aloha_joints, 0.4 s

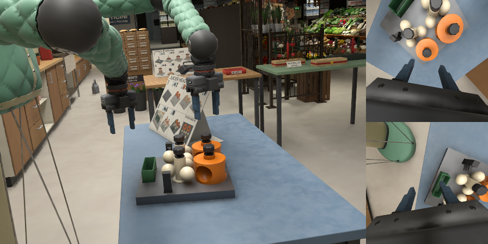R joints 86 28 -111 129 -108 75 154, 493 4 1015, 0 0 -100, 76 65 0, 62. L joints 96 18 -112 92 95 -70 -156, 787 -55 1069, 0 0 -100, 74 67 0, 62. Torso joints 865. Base. Camera 870 -1137 1354, -14 95 -27, 99 12 -8
[1.676, 0.321, -1.955, 1.610, 1.653, -1.214, -2.721, 0.56, 1.509, 0.493, -1.936, 2.256, -1.877, 1.309, 2.682, 0.56, 0.865, 0.000, 0.000, 0.000]

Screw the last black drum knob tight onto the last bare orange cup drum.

[1.677, 0.322, -1.953, 1.611, 1.655, -1.218, -2.722, 0.56, 1.509, 0.493, -1.936, 2.256, -1.877, 1.309, 2.682, 0.56, 0.865, 0.000, 0.000, 0.000]
